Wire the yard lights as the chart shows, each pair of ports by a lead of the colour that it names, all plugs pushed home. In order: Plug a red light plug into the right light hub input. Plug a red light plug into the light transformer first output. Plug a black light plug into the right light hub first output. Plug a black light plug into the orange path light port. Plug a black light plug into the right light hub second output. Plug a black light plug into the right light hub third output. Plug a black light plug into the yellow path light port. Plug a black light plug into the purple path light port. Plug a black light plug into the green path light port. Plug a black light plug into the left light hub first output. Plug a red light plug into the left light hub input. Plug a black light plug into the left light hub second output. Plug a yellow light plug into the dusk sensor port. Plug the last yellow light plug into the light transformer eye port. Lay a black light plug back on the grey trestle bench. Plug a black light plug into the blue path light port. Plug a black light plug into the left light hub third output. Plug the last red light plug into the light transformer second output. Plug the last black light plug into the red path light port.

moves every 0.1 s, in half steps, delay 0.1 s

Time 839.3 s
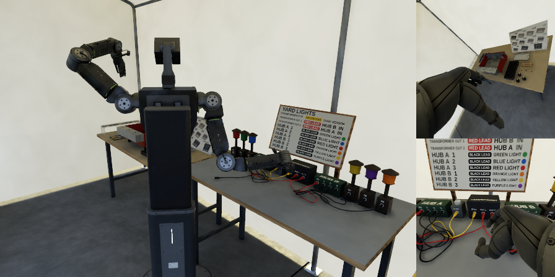C516 R604651616474578558588494547015t514520591i514559592m506537562r491534555l482533550e523624573 L368526692500600500508500400081t513510603i518411604m503410605r489410602l476412586e344502601

R434510517484436484500e525444419
R431518507487444492500e522446430
R432520498491450497500e519448440
R437520493492458501500e518454450
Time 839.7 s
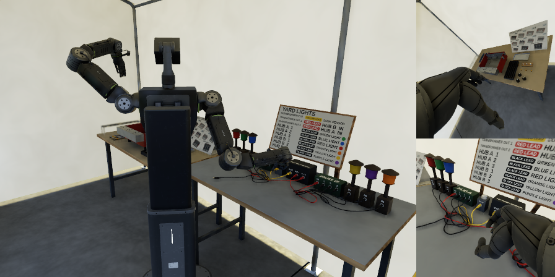C516 R593652618465586536563493578015t514520591i514559592m506537562r491534555l482533550e527614558 L368526692500600500508500400081t513510603i518411604m503410605r489410602l476412586e344502601

R444518490494464502500e515460460
R453516490494472502500e511466469
R462512491496478501500e509472476
R473510494499486503500e507480483
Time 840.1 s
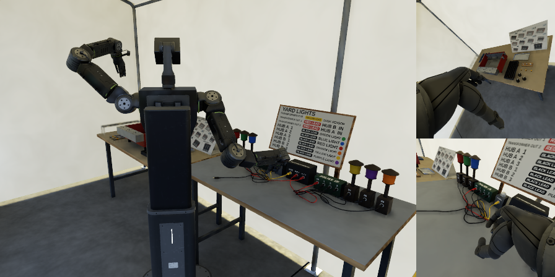C516 R582656615457588522543499590015t514520591i514559592m506537562r491534555l482533550e530605549 L368526692500600500508500400081t513510603i518411604m503410605r489410602l476412586e344502601

R484506497499492503500e506490492
hold
R497500499500498500500
hold
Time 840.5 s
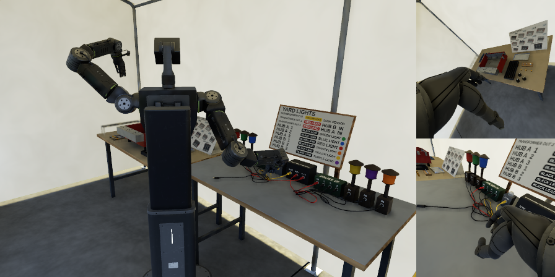C516 R579657614455587519538500592015t514520591i514559592m506537562r491534555l482533550e530604548 L368526692500600500508500400081t513510603i518411604m503410605r489410602l476412586e344503601

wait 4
R501500502
hold
hold
hold
B501501500
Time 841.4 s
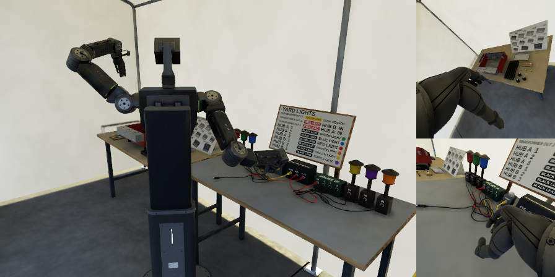C516 R579657614455587519538499593015t514520591i514559592m506537562r491534555l482533550e530604548 L368526692500600500508500400081t513510603i518411604m503410605r489410602l476412586e344503601

B506505499
R500500500 B515511499
B524518498
B532524497
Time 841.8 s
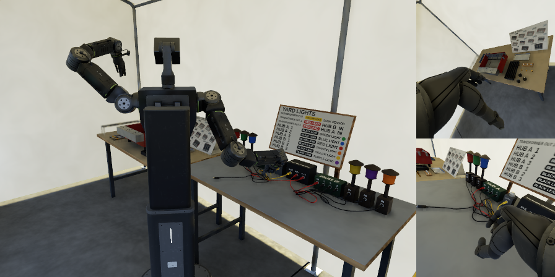C516 R578658616455587519538499592015t514520591i514559592m506537562r491534555l482533550e528604550 L368525693499600501508501400081t513510603i518411604m503410605r489410602l476412586e341503604

B538529496
R495498504 B544534496
B549538496
B553540496
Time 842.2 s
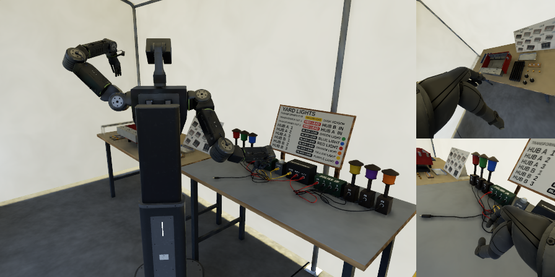C516 R562658632455587520539499592015t514520591i514559592m506537562r491534555l482533550e510604569 L352526713500600500507500400081t513510603i518411604m503410605r489410602l476412586e324503625

B555541496
B555541495
B553540495
B550538496
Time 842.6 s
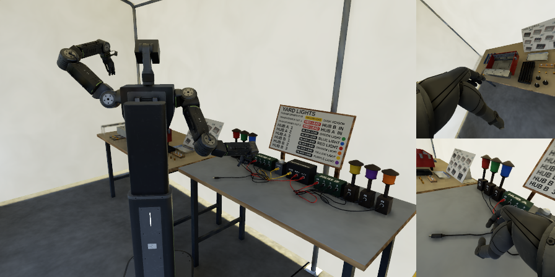C516 R546658650456587520540499592015t514520591i514559592m506537562r491534555l482533550e495604585 L337526733500600500506500400081t513510603i518411604m503410605r489410602l476412586e310503643

B546535496
B541531497
B534526497
B527520498
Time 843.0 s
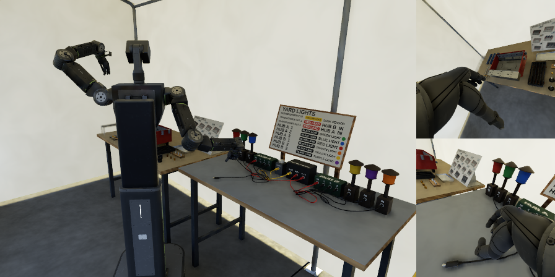C516 R529657668456588520541499591015t514520591i514559592m506537562r491534555l482533550e479604603 L321526754500600500504500400081t513510603i518411604m503410605r489410602l476412586e294503663

B518514498
B509507499
hold
hold
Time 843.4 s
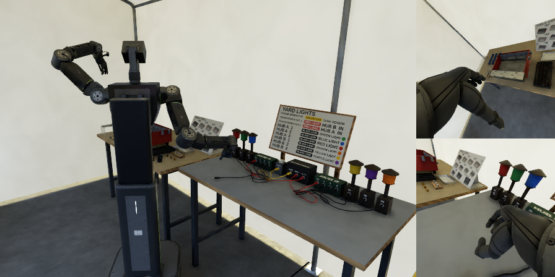C516 R523657676456588521542499591015t514520591i514559592m506537562r491534555l482533550e472604611 L315527763500600500504500400081t513510603i518411604m503410605r489410602l476412586e287503672

hold
hold
hold
hold
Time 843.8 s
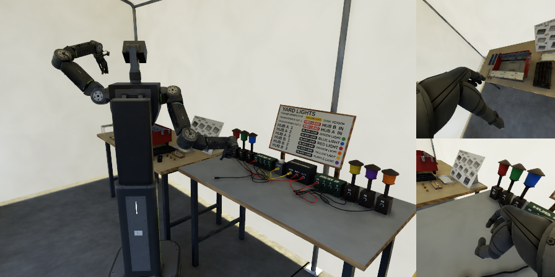C516 R524658675456587521542499591015t514520591i514559592m506537562r491534555l482533550e472604611 L316526761500600500504500400081t513510603i518411604m503410605r489410602l476412586e288503672

hold
hold
hold
R500504494500496500500
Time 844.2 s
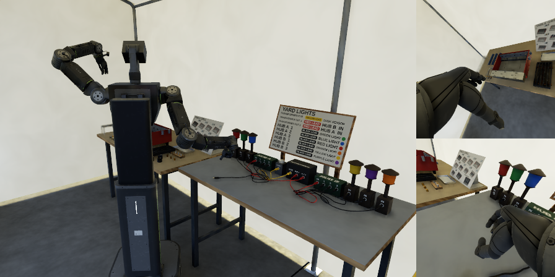C516 R523657675456587521542499591015t514520591i514559592m506537562r491534555l482533550e472604611 L316526762500600500504500400081t513510603i518411604m503410605r489410602l476412586e288503672

R499510490500492500500
R500518485500486500500
R500526479500482500500
R502532472500476500500e527492506
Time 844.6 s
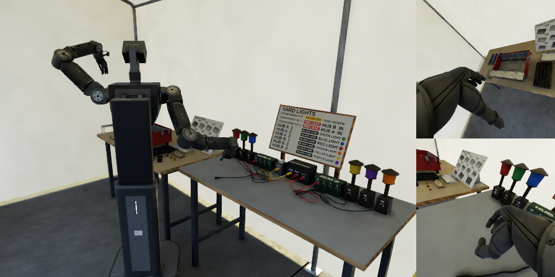C516 R523659674455587519538499592015t514520591i514559592m506537562r491534555l482533550e473604611 L316526762500600500504500400081t513510603i518411604m503410605r489410602l476412586e288503672

R500538466500472500500e539484504
R501542464500470500500e545478505
R499542465500468500500e549478508
R501542464500468500500e550480512
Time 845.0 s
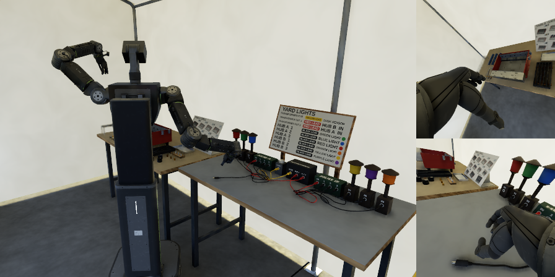C516 R523666668453587512523499597015t514520591i514559592m506537562r491534555l482533550e478603613 L316526762500600500504500400081t513510603i518411604m503410605r489410602l476412586e288503672

R501540464499470498500e549482516
R500536468497472499500e546484519
R500532473497476499500e540486521
R500526479498482501500e533490517
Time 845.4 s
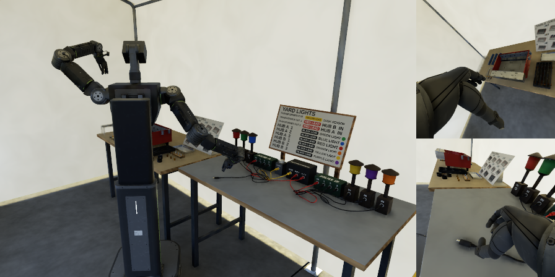C516 R523673662451587503505499600015t514520591i514559592m506537562r491534555l482533550e487599615 L316526762500600500504500400081t513510603i518411604m503410605r489410602l476412586e288503672

R499518484500486500500e525492513
R501510489
R500504494
hold
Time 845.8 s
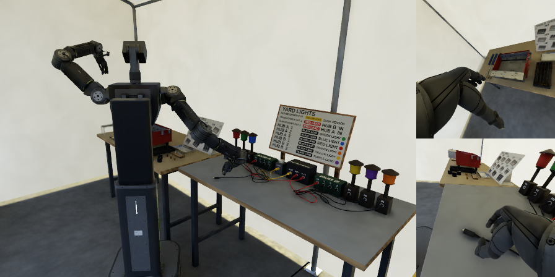C516 R523677659451587498495499600015t514520591i514559592m506537562r491534555l482533550e491598618 L316526762500600500504500400081t513510603i518411604m503410605r489410602l476412586e288503672

hold
hold
R494500502
R489504504
R480508504
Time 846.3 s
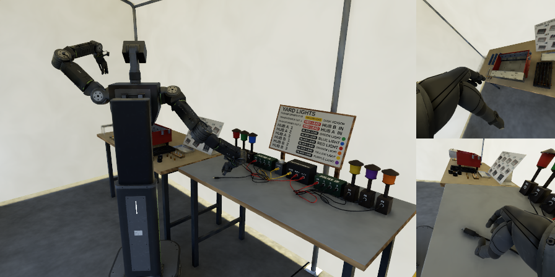C516 R523677659451587498495499600015t514520591i514559592m506537562r491534555l482533550e491598618 L316526762500600500504500400081t513510603i518411604m503410605r489410602l476412586e288503672

R474512504
R470518503
R470526503499500498500
R474532504
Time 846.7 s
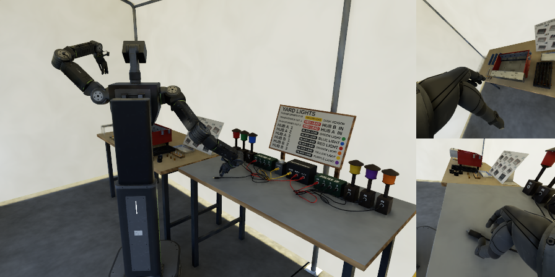C516 R519680660451587498495499600015t514520591i514559592m506537562r491534555l482533550e489599617 L316526762500600500504500400081t513510603i518411604m503410605r489410602l476412586e288503672

R482532502
R490528501
R497520499
R499512498
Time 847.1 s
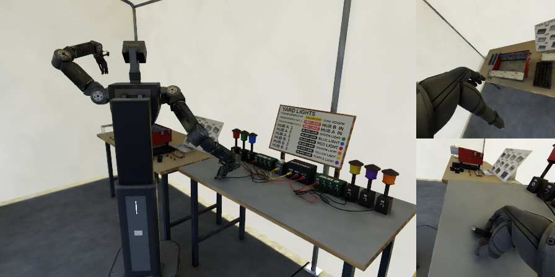C516 R516685660452588498495500600015t514520591i514559592m506537562r491534555l482533550e487602618 L316526762500600500504500400081t513510603i518411604m503410605r489410602l476412586e288503672

hold
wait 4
R500500500
R500502500
hold
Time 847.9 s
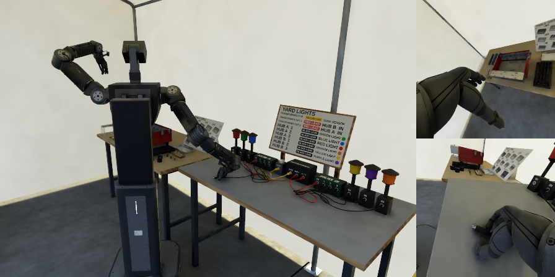C516 R516686660452588498495500600015t514520591i514559592m506537562r491534555l482533550e487603619 L316526762500600500504500400081t513510603i518411604m503410605r489410602l476412586e288503672

R500502500
Rt500503500i500497500
Rt500505500i500495500
hold
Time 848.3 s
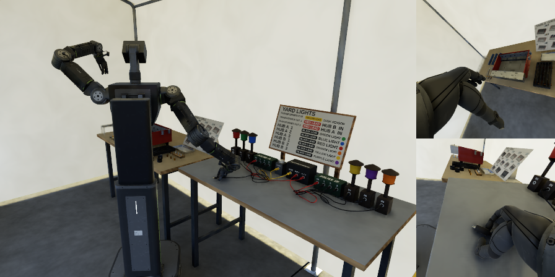C516 R516686660452588498495500600013t514522591i514557592m506537562r491534555l482533550e487603619 L316526762500600500504500400081t513510603i518411604m503410605r489410602l476412586e288503672

Ri500495500
Ri500495500
Rt500502500i501495500
Rt500502500i501495500
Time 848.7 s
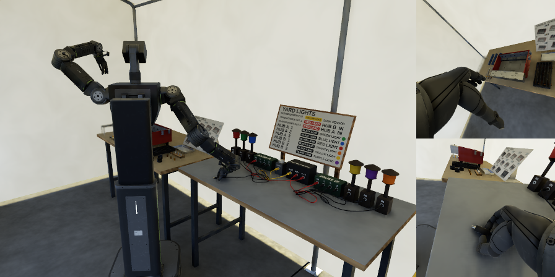C516 R516686660452588498495500600006t514525591i515552592m506537562r491534555l482533550e487603619 L316526762500600500504500400081t513510603i518411604m503410605r489410602l476412586e288503672

Rt500503500i501495500
Rt500500499i500498499
R499502498t501504497i501495497m500500499r500500499l500500499
Rt501507496i501493496m500500497r500500498l500500498
